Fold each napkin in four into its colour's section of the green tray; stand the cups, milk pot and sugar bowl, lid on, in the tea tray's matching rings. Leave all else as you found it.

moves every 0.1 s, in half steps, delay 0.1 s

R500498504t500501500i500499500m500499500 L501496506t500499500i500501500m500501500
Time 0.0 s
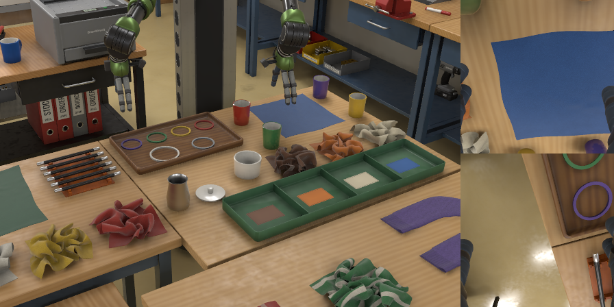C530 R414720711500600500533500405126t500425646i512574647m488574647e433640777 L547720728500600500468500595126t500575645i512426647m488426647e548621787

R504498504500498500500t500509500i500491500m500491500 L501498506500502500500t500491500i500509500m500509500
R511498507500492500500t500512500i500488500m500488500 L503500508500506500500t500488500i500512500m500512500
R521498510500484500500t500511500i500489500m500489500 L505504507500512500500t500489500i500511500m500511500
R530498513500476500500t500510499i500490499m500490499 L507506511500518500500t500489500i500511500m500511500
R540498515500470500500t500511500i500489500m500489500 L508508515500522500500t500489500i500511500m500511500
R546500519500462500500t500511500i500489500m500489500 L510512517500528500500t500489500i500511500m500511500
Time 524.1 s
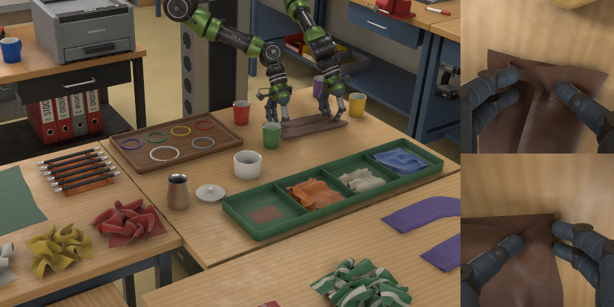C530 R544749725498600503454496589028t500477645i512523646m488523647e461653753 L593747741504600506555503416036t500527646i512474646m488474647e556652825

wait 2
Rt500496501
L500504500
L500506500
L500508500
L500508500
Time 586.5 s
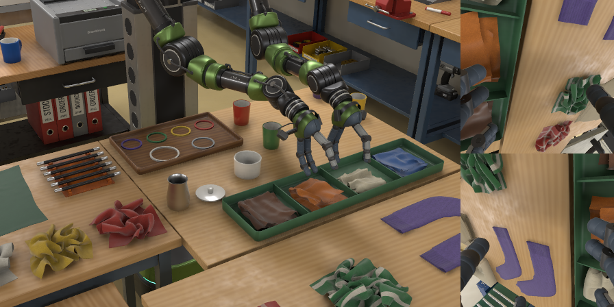C530 R561713596537581454462558572095t500443646i512556647m488555647e464674687 L583715612510587452560456433097t500558645i512443647m488444646e532679731

R419488568522500516500t500510500i500492500m500492500 L458486586520502502500t500491500i500508500m500508500
R417490566524500515500t500503499i500497499m500498499 L462488585523502503500t500499500i500501500m500501500
R417492566524502515500i500499500m500499500 L464488587523502503500t500497500i500502500m500503500
R417494564524502517500t500498500m500502500 L468488588523502503500t500502500m500498500
R420494560524502515500t500499500i500501500 L472490584522502501500
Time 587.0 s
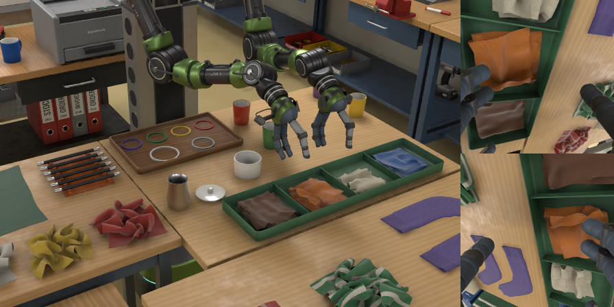C530 R544710609529589465459545579088t500447646i512552647m488552647e453683695 L575712629509592463560465428088t500553646i512446647m488448647e527685741

R428496553522502516500 L479494575520502502500
R440496541518502512500 L485496560516502502500
R455498531513502509500 L489498546512502503500
R472498519509500505500 L493498529
hold
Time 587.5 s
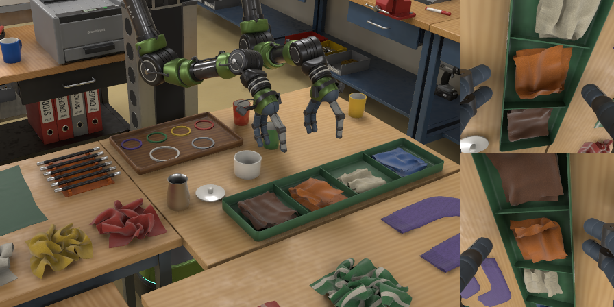C530 R531710620521595477456530585090t500446646i512553647m488553647e447687699 L571711643507596474559475423090t500554646i512447647m488447647e525688747

R494498503502500502500
hold
hold
hold
hold
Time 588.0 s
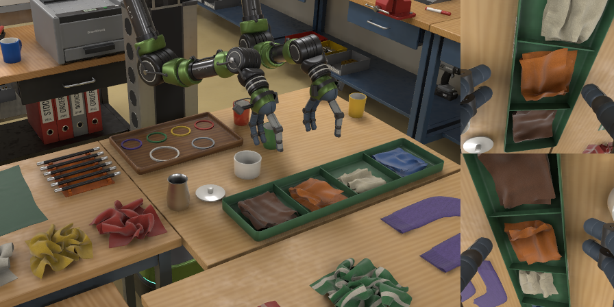C530 R529710620519596479456528585090t500446646i512553647m488553647e446687699 L570711645506597476559477423090t500554646i512447647m488447647e524689748

hold
R500500502
R500502500
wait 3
R510496497496500500500t500495500i500505500m500505500 L501496492496500500500t500505500i500495500m500495500
R521492493492498499500t500487500i500513500m500513500 L506494479492498501500t500513500i500487500m500486500
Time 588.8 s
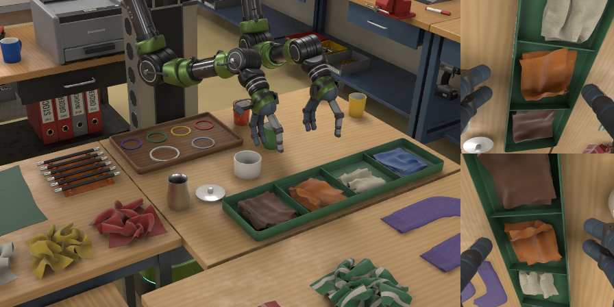C530 R530710620519596479456528585090t500446646i512553647m488553647e446687699 L570711645506597476559477423090t500554646i512447647m488447647e524688748

R537490486484498498500t500482501i500517501m500517501 L514490462486498502500t500518500i500483500m500483500
R550488476478496499500t500486500m500513500 L520488447482498502500i500487500m500487500
R565488468472496499500t500491499i500510499m500510499 L527488434476498503500t500510499i500490499m500490499
R576486461468496498500t500496499 L531490424472496503500m500495500
R579490456465494496500 L535492417468496504500
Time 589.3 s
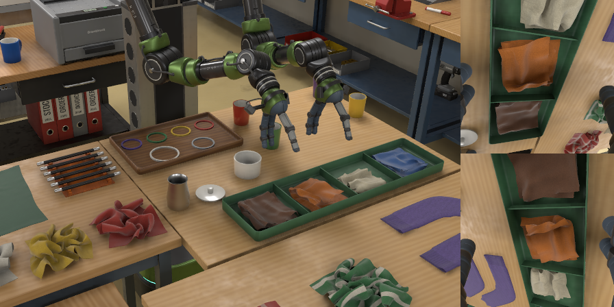C530 R537709616520593469455537581126t500427646i512571647m488571647e450685697 L573710637505594468560471426126t500573646i512429647m488429647e526687745

R581492454465494496500 L534496415468496504500i500499500
R579494450470494498500 L534498415472496503500
R577498449475496497500 L534502415478498503500
R576500445 L536508415
R574504441 L537514417
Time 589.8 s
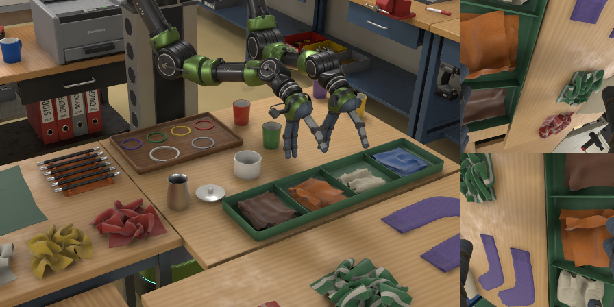C530 R555707605522584450453554570126t500425645i512574646m488574646e460679693 L581710618504586450563459434126t500575645i512426646m488426647e531682737

R568506442 L533520422
R558506447 L530522432
R545506458 L524520445
R533504470 L517514460
L510508479
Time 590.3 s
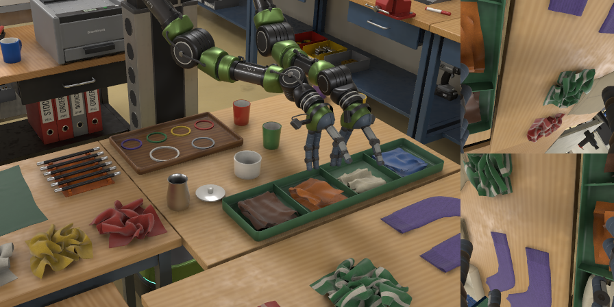C530 R568709594523582448453556568126t500425645i512574646m488574646e474666684 L588714603504585448563458435126t500575645i512426646m488426647e537672724

R507498493 L503502492
hold
hold
hold
L498498500
hold
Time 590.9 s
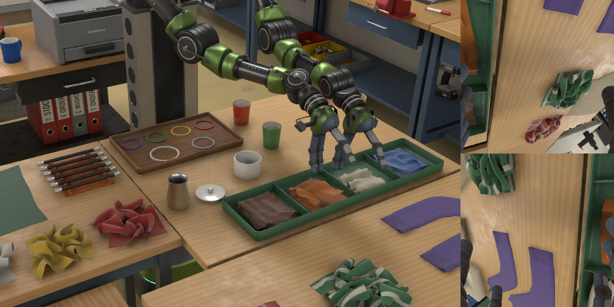C530 R570710592523582448453556568126t500425645i512574646m488574646e477661682 L589715601504585448563458435126t500575645i512426646m488426647e539669721

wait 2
R494496503 L496498502
hold
R494496503
L496496502
hold
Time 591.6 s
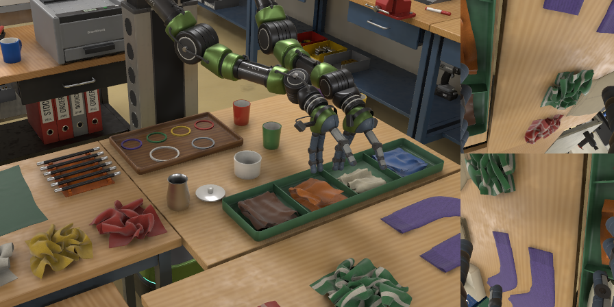C530 R569709592523582448453556568126t500425645i512574646m488574646e477661682 L589715601504585448563458435126t500575645i512426646m488426647e539669720

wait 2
R496500502 L498502500
R496512502e504508496 L498514500e502510496
R496530502e504528496 L498532500e502528496
R496550502e504542496 L498550502e502546496
R498564502e505548495 L498564502e502552496
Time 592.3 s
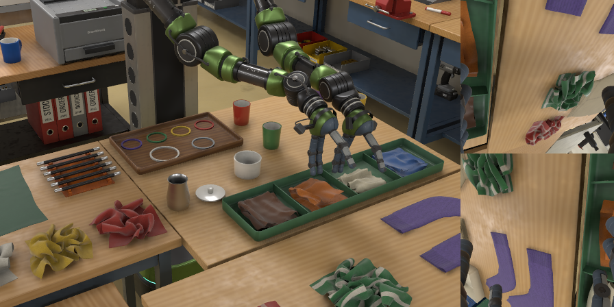C530 R569712593523582448453556568126t500425645i512574646m488574646e477663682 L588718601504585448563457435126t500575645i512426646m488426647e539671720

R498566502e505550495 L498564502e502554496
R498564502e505550495 L498564502e502554496
R496558502e504552496 L498560502e502554496
R496554502e504552496 L498556502e502552496
R496548502e502552498 L498548502e502552496
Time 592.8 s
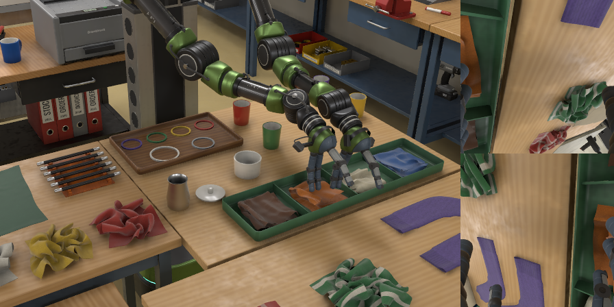C530 R569726593523582448453556568126t500425645i512574646m488574646e477674682 L589731601504585448563458435126t500575645i512426646m488426647e539682720

R496536500e502550498 L498536500e502550496
Re502532498 Le502532496
hold
R496498502
hold
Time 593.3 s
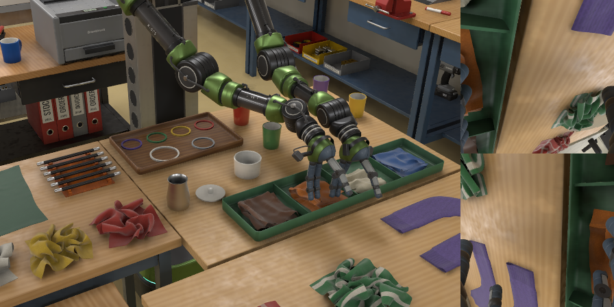C530 R569732592523582448453556568126t500425645i512574646m488574646e477683682 L589737601504585448563458435126t500575645i512426646m488426647e539691720

hold
hold
R498506502 L498500502
R498512502 L498502502
R498516502 L498504502
R498518502 L498506500
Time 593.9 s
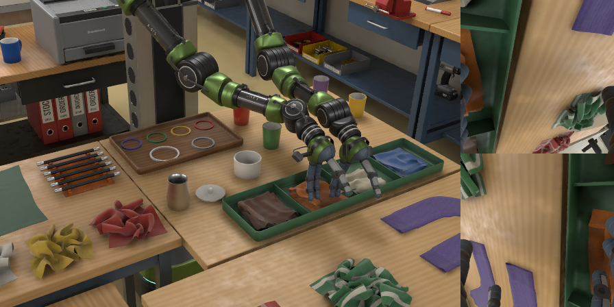C530 R569732593523582448453556568126t500425645i512574646m488574646e477683682 L589737601504585448563458435126t500575645i512426646m488426647e539691720

R498518502 L498506500
R498518502 L498506500
R498512502
hold
hold
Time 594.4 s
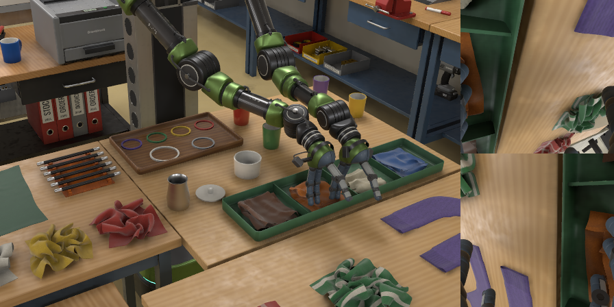C530 R570736593523582448453556568126t500425645i512574646m488574646e478682681 L589739601504585448563458435126t500575645i512426646m488426647e539691720

R496498502
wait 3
R496500500 L498500502
hold
R496502502 L498502502
R496504502 L498504502
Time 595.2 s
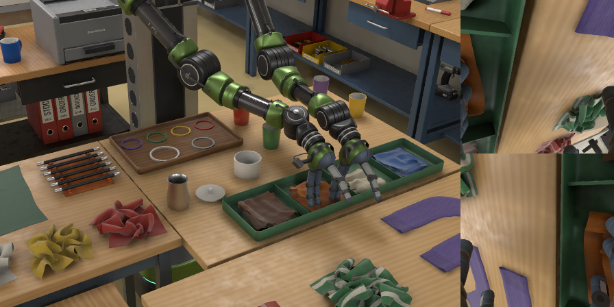C530 R570737592523582448453556568126t500425645i512574646m488574646e478681681 L589739601504585448563458435126t500575645i512426646m488426647e539691720

R496504502 L498504500
R496504502 L498506500
hold
hold
hold
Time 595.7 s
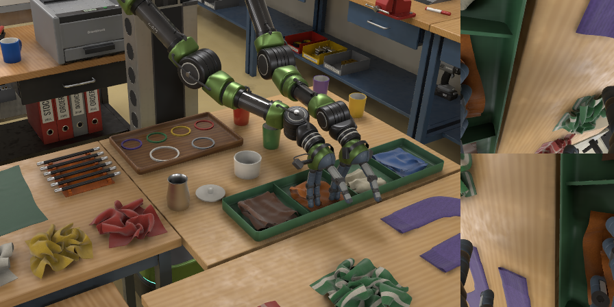C530 R570738593523582448453556568126t500425645i512574646m488574646e479680680 L589739601504585448563458435126t500575645i512426646m488426647e539690719

hold
R492502501 L498504502
R488502497m500501500
R485502496
R481502492
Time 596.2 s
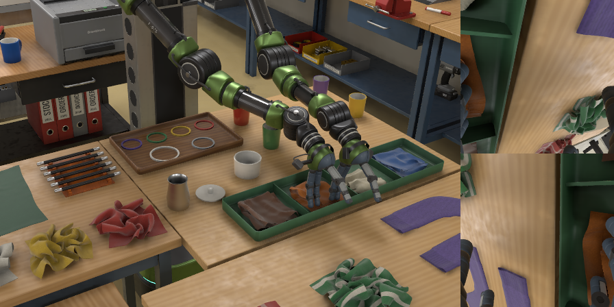C530 R570738592523583449453556568126t500425645i512574646m488574647e479680680 L589740601503586449563458435126t500575645i512426646m488426647e539690719

R479502490498500500500m500501500
R479504490
R479504490 L498502502498500498500
R477504489
R477504489m500502499 L500504502
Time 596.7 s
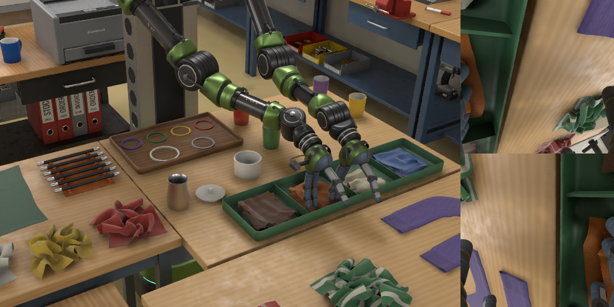C530 R568738591524583449453556569126t500425645i512574646m488573647e477682680 L588740601503585448564458435126t500575645i512426646m488426647e539690719

R477504489
R479504490
Li500500501
Rm500503499
hold
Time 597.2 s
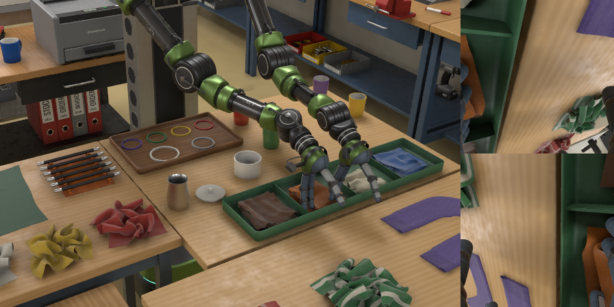C530 R565738589524583449454556569126t500425645i512574646m488573647e475684680 L588739600503585448564458435126t500575645i512426647m488426647e539690719

hold
R492500499 L498502504
R492490499e498486498 L498492504e500484500
R492474499m500504498e498470498 L498476504e500468500
R492454501e500454498 L500456502i500500499e502452498
R494434503m500499500e498448500 L498436502e502444498
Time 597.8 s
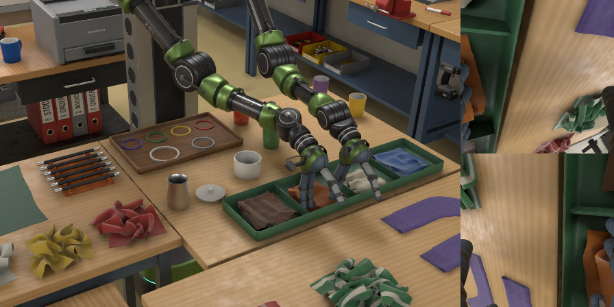C530 R564737588523583449453556569126t500425645i512574646m488575646e475682680 L589739601503585448564458435126t500575645i512426647m488426647e539689720

R495426505e500444500 L498428502e502440498
R496430504e502440498 L496430502e502438496
R496438502e504438496 L498438502e502436496
R496442502e504436496 L498442502e504438496
R496440500e504436496 L498440502e504436496
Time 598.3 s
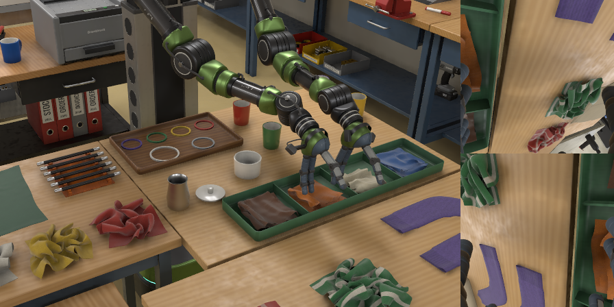C530 R564723589523582448453556568126t500425645i512574646m488575646e474672680 L589725601504585448563457435126t500575645i512426646m488426647e539678720

R496438502e504436496 L498438502e504436496
R496438502e504436496 L498438502e503436494
R496440502e504436496 L498442502e503436494
R496440502e504436496 L498442502e503436494
R496448502e505434495 L498450500e503436494
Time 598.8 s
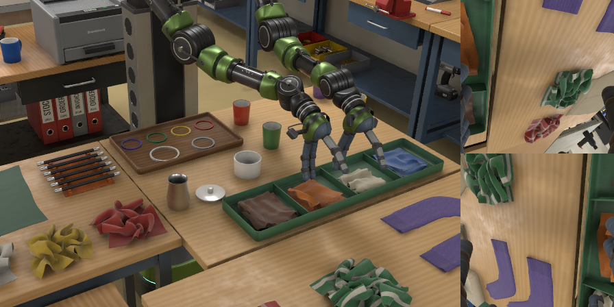C530 R564712589523582448453556568126t500425645i512574646m488575646e474661680 L589714601504585448563457435126t500575645i512426646m488426647e539667720

R496460502e507440493 L498460500e503442494
hold
hold
hold
hold
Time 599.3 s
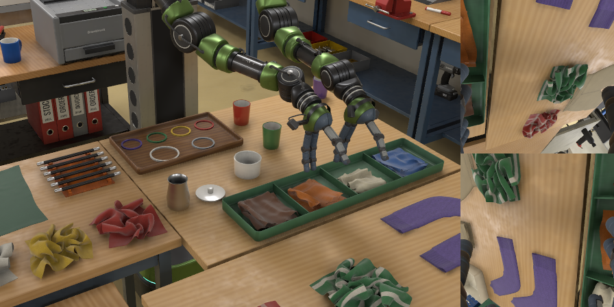C530 R564706589523582448453556568126t500425645i512574646m488575646e474652680 L589708601504585448563457435126t500575645i512426646m488426647e539658720

R487494512t500502500i500498500m500497500 L492496515t500498500i500502500m500502500
R477492523t500510500i500489500m500489500 L485494528t500489500i500510500m500510500
R458490539t500512500i500487500m500487500 L476492549t500487500i500512500m500512500
R444488553500500500500t500511500i500488500m500488500 L469488566t500488500i500512500m500511500
R431490566504500502500t500511500i500488500m500488500 L462490585504500500500t500488500i500511500m500510500
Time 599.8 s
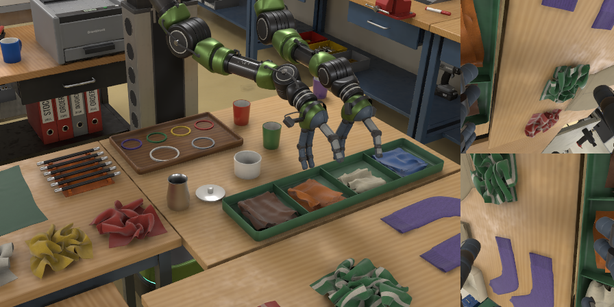C530 R561706592523582448453556568111t500435646i512563647m488563647e471657683 L587707605504585448563457435111t500564646i512437647m488436647e537662723

R424490575508502503500t500511500i500495500m500495500 L459490597508500501500t500496500i500506500m500506500
R421492580517504504500t500504500i500495500m500495500 L460492605514500500500t500495501
R419494580523506503500t500504500i500496500m500496500 L462492609520500502500t500497500i500502500
R419494580527506505500t500501500i500497500m500497500 L465494611524500501500t500496500i500504500m500504500
R421496580529506507500t500508500i500493500m500493500 L469494612526500501500
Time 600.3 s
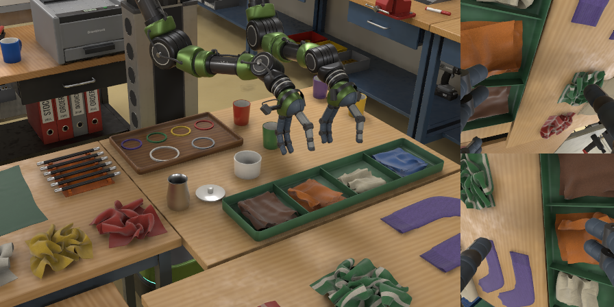C530 R546704607521587455454549574092t500445646i512554647m488554647e457671694 L579706625504589454563462432094t500555646i512444647m488444647e530673739

R423496580529506507500t500501500i500498500m500498500 L473494614528500501500m500504500
R423496578529506507500t500508500i500493500m500493500 L478494617528502501500t500494500i500504500m500504500
R424496577529506507500t500498500i500502500m500502500 L480494619528502501500t500499500i500501500m500501500
R426496575529508507500 L484494619528502501500t500494500i500505500m500504500
R432496570529508507500 L487496612526500501500t500502500i500499500m500499500
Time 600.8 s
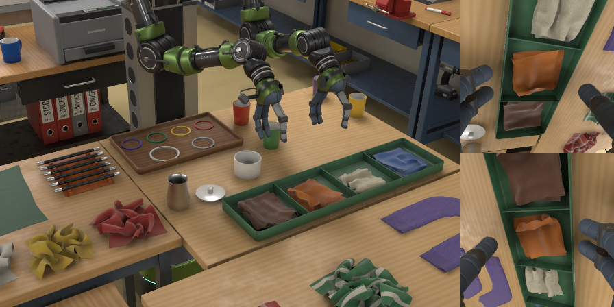C530 R531704623516595472455533583082t500450646i512549647m488549647e446677701 L574705648503596471563475426085t500551646i512449647m488448647e525679751

R439498562525506505500 L490498602524500501500
R451498550521504504500 L494498583518500502500
R464498536517504504500 L497498563514500500500
R478500523 L498498538
L498498520506500499500
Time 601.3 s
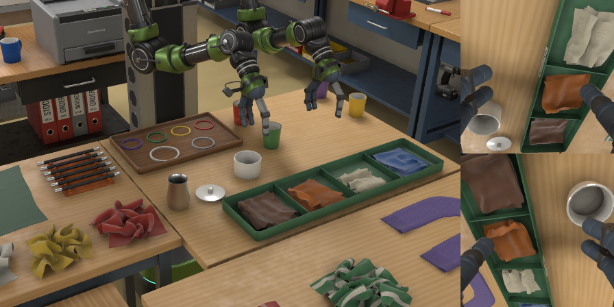C530 R520703634513598486458518589087t500447646i512552647m488552647e440680705 L573705665503599484563485424087t500552646i512448647m488448647e522682760

R495500505
hold
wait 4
R500500500
hold
hold
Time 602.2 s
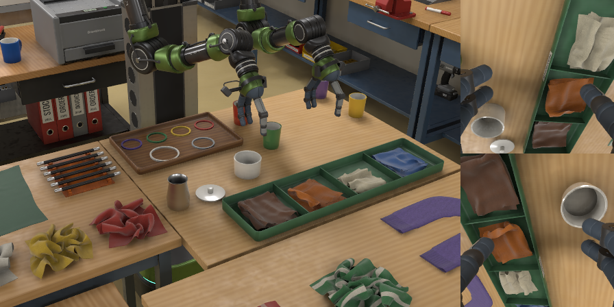C530 R520704634512598487458517589087t500447646i512552647m488552647e439680706 L573705667503599486563487424087t500552646i512448647m488448647e521682760

hold
hold
B496500500
B484501500
B469502500
B455502500
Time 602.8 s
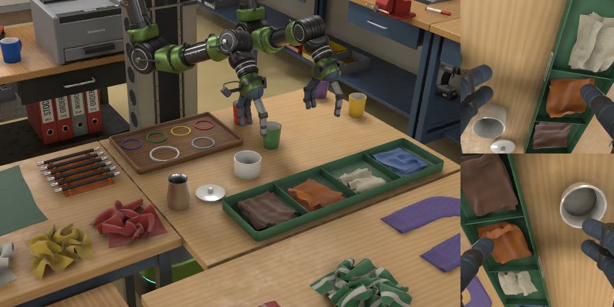C530 R519704635512599487458516589087t500447646i512552647m488552647e438680708 L573705668503599486563487424087t500552646i512448647m488448647e520682763

B447503500
B445503500
B450503499
B461502499
B477501500
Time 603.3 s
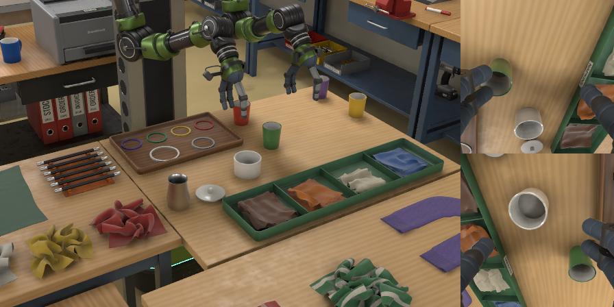C530 R505703661512598487458517589087t500447646i512552647m488552647e426680731 L558704694503599485563486424087t500552646i512448647m488448647e508682786

hold
hold
hold
hold
hold
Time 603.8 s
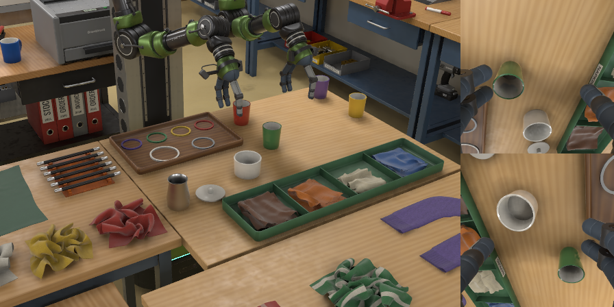C530 R503704664512598487458517589087t500447646i512552647m488552647e423680736 L557705697503599486563487423087t500552646i512448647m488448647e505682791

hold
L496498504
hold
hold
hold
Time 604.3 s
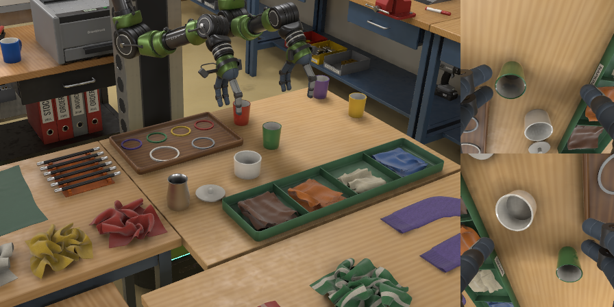C530 R503704665512598487458517589087t500447646i512552647m488552647e423680736 L556705698503599485563487423087t500552646i512448647m488448647e505682791

hold
hold
R503498508 L507498511500498500500
R511500511502500500500 L522498520500494500500
R522502518504500502500 L540500534502488502500
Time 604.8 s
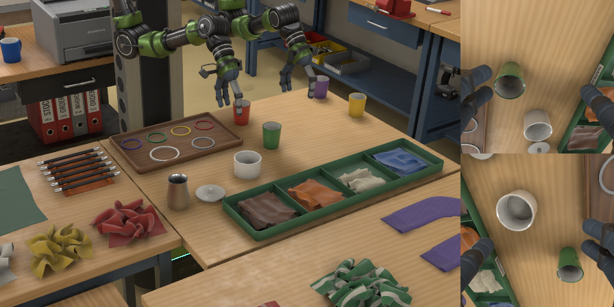C530 R503704665512598487458517589087t500447646i512552647m488552647e423680736 L557705698503599486563487424087t500552646i512448647m488448647e505682791

R533502526 L558502546502484504500
R540504534504498504500 L571504558502480504500
R547506539506498503500 L583504569502476504500
R549510543506498503500 L589506576504474504500
R551512542508498501500 L592508578504474504500
